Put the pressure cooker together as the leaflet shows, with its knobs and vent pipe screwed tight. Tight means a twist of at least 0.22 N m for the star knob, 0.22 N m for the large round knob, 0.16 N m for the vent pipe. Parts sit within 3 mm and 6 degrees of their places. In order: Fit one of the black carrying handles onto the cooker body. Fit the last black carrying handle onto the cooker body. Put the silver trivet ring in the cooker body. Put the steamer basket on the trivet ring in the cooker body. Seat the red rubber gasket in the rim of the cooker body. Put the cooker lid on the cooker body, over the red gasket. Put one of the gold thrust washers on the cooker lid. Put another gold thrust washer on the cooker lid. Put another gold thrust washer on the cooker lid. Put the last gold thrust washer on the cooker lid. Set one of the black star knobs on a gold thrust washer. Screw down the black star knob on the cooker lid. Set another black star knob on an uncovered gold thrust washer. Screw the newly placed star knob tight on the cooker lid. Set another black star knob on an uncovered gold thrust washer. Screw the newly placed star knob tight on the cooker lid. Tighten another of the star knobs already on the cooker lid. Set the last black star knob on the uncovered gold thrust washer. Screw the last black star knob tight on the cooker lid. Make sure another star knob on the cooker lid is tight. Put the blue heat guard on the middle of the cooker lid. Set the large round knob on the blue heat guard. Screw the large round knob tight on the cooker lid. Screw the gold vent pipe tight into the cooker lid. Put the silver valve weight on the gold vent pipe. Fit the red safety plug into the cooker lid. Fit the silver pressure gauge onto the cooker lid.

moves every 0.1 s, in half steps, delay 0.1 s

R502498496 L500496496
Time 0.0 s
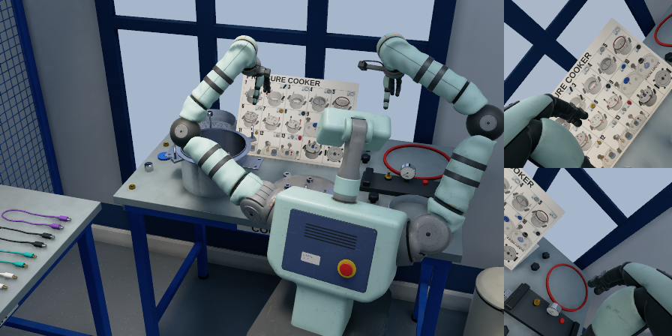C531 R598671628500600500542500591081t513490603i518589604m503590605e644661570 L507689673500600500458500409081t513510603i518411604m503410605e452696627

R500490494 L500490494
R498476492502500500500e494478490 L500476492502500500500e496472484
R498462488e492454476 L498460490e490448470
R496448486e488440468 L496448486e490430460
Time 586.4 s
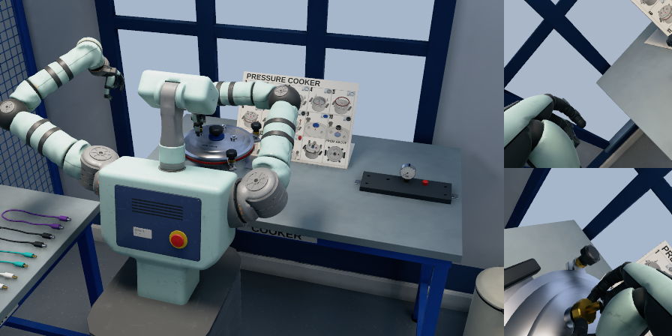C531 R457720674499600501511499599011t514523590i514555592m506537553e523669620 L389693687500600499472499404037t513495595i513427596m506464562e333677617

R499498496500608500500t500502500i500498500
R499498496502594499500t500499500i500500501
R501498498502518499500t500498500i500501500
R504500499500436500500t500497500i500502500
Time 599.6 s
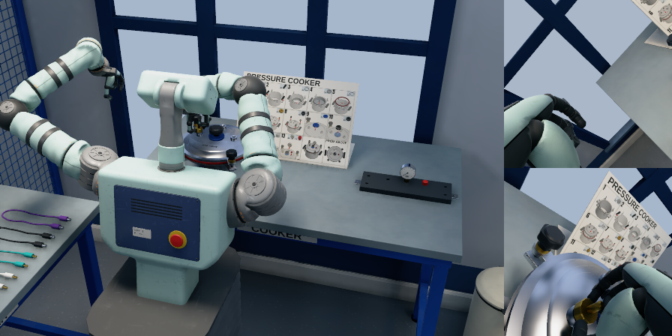C531 R457721674500600500571500570014t514520590i514558591m505537556e502661617 L389694687500600499472499404037t513495595i513427596m506464562e333677618

R501496498501392502500
R500498500501392502500
R500498500500392500500t500503500i500498500m500500506
R502498499500390500500t501505500i500495500
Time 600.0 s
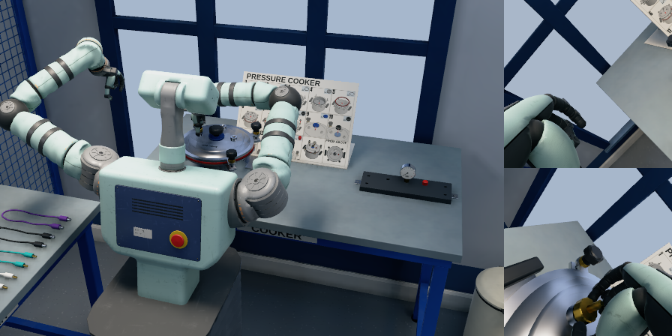C531 R457720674500600500498500600016t514519590i514559591m505537556e526672620 L389693687500600499472499404037t513495595i513427596m506464562e333677617

R502498499501398502500m500500505
R500498500501436502500i500501500
R499498496501486502500t499500499i500498499
R500496494498542501500t500503498i501495498m500500499
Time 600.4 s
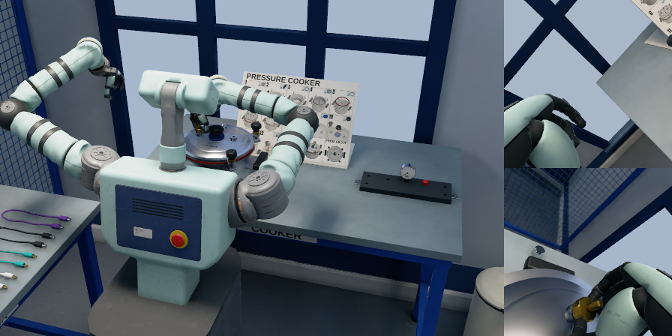C531 R457720675500600501435500576012t515522591i514557592m505537562e537686621 L389694688500600499472499404037t513495595i513427596m506464562e333677617

R501498496498586501500t500506498i501492497m500500497e468444497
R501498496500606500500
R501496496502610499500t501507498i501492497m500500497
R501496496502610499500m500500497
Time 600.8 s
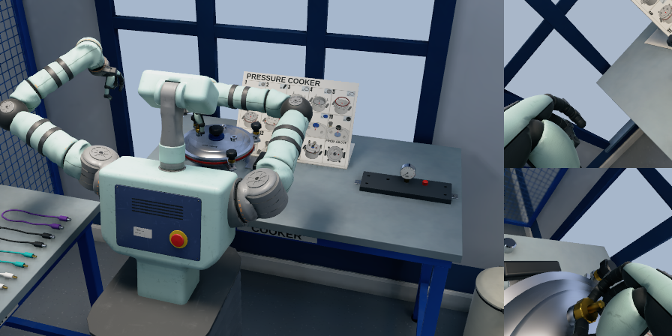C531 R457721674500600499482501598011t514523590i514556591m505537560e530676620 L389693687500600499472499404037t513495595i513427596m506464562e333677617

R501496496502610499500t501505498i501494498m500500498
R501496498501612498500t500502499i500498499m500500501
R501496498501604498500t500499500i500501500
R501494498502564499500t500498500i500502500
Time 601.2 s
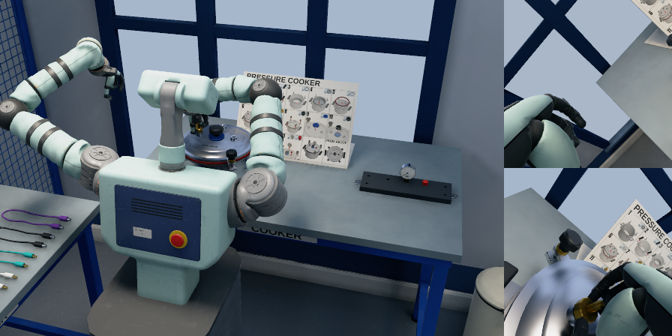C531 R457721674499600499552501585011t514523590i514556591m505537557e507662618 L389693687500600499472499404037t513495595i513427596m506464562e333677617

R504494499502514499500t500497500i500502500m500500501
R506498498502458499500
R503498497500414500500
R501496498500396500500
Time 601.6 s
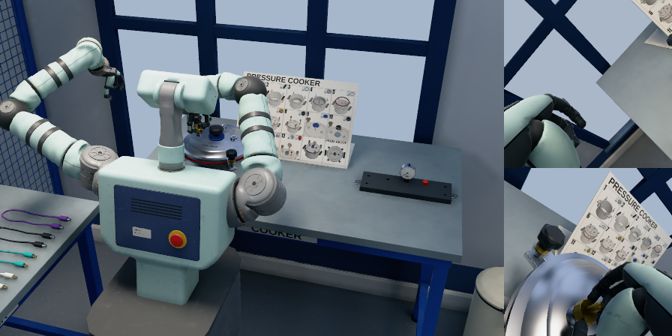C531 R457721674500600500571500571015t514520590i514558591m505537559e503661617 L389694688500600499472499404037t513495595i513427596m506464562e333677617

R502496499500392500500
R502498499500390500500
R500498500501390502500t501502500i500498500m500500503
R500498500501392502500t501504500i500495500
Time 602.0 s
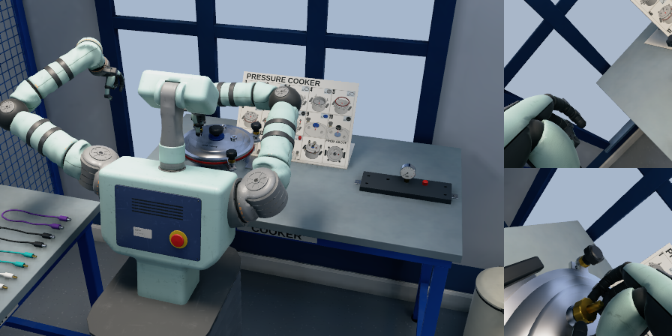C531 R457721674501600500497500600015t513520590i514558591m505537559e526672620 L389693687500600499472499404037t513495595i513427596m506464562e333677617

R502498499501400502500
R501498498501438502500i500501500
R501498496501486502500i501497499
R500498494498542501500t500504499i501494498m500500497
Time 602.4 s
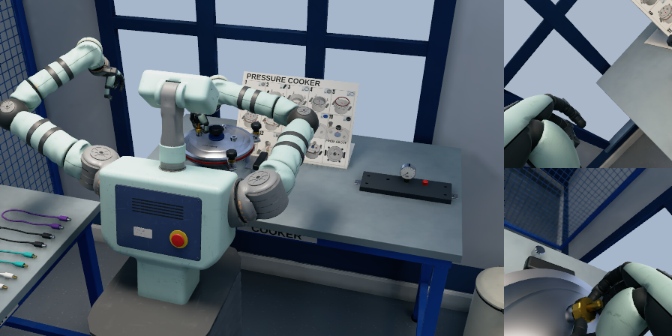C531 R457721675500600501435500576012t515522590i514557592m505537562e537687621 L389694688500600499472499404037t513495595i513427596m506464562e333677617

R501498496498586501500t500502499i501495498
R501496496500606500500t500503499
R501496496502610499500i501495498m500500497
R501496496502610499500t501505499i501494498
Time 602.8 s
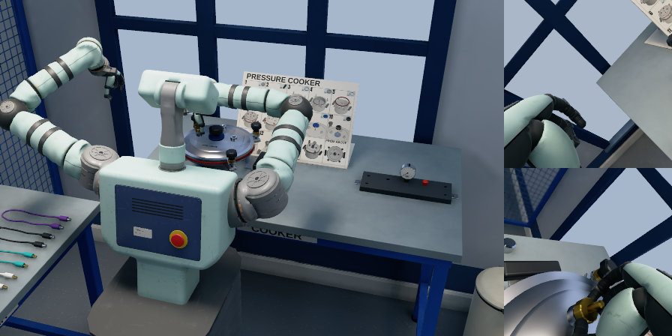C531 R457721674500600499482501598011t514523590i515556591m505537560e530675620 L389693687500600499472499404037t513495595i513427596m506464562e333677617

R501496496502610499500t501504499i500495499
R501496498501612498500t500501500i500498500m500500501
R501494498501604498500t500499500i500501500m500500502
R501494498501564498500t500498500i500502500
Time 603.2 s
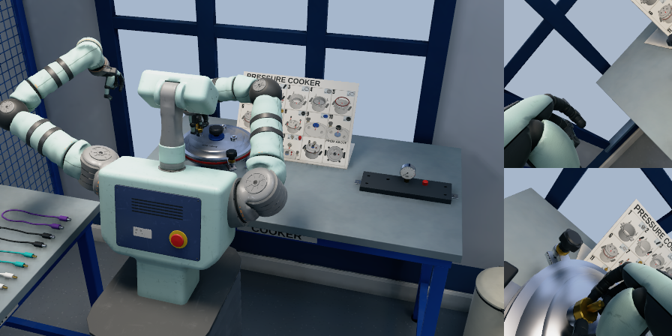C531 R457721674499600499561501579011t514523590i515555591m505537557e507662618 L389693687500600499472499404037t513495595i513427596m506464562e333677617

R501496498502516499500t500498500i500502500
R506498498502458499500t500498500i500502500
R506498498500414500500e596528521
R501496498500396500500
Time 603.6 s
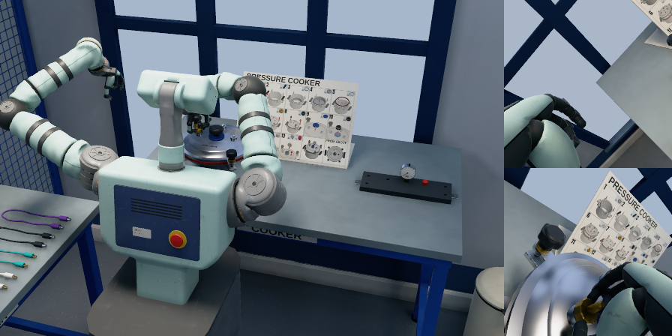C531 R457721674500600500571500571015t513520590i515558592m505537559e503661617 L389694687500600499472499404037t513495595i513427596m506464562e333677617

R502496499500392500500
R500496500501390502500
R499498498501390502500t501503500i500497500m500500503
R501498498501392502500t501505500i500495500
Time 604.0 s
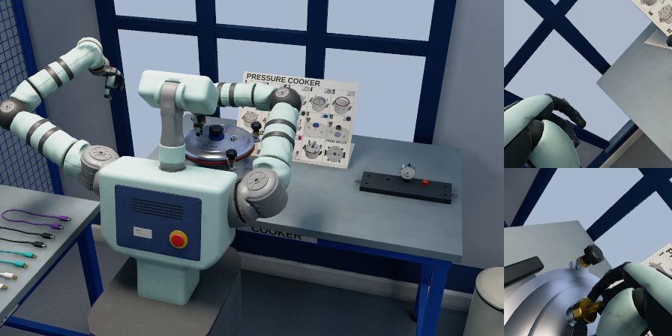C531 R457721674500600500497500600016t513520590i515559592m505537559e527673621 L389693687500600499472499404037t513495595i513427596m506464562e333677617

R502498499501400502500i500495500
R502498499501438502500i500500499
R499498498501478502500t500500499i501497498
Rt500503498i501494497m500500498
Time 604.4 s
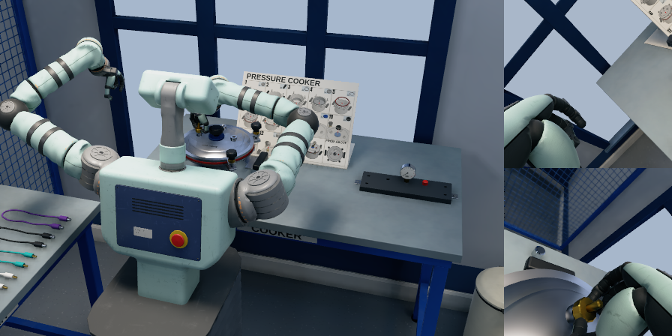C531 R457720675500600501435500576011t514523591i514557592m505537562e537688621 L389694688500600499472499404037t513495595i513427596m506464562e333677617

Rt500506497i501492497m500500497
hold
Rt500507498i501492498m500500497
R501496496
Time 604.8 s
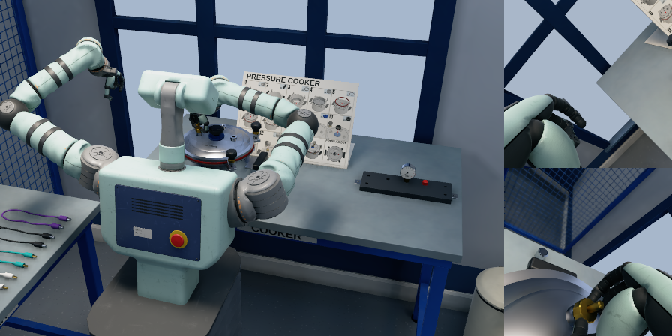C531 R457721675499600500434499575011t514523590i514555591m505537560e537688621 L389693687500600499472499404037t513495595i513427596m506464562e333677617

Ri501492497m500500497
R501496496
hold
Rt501507497m500500498
hold
R501496496500524500500
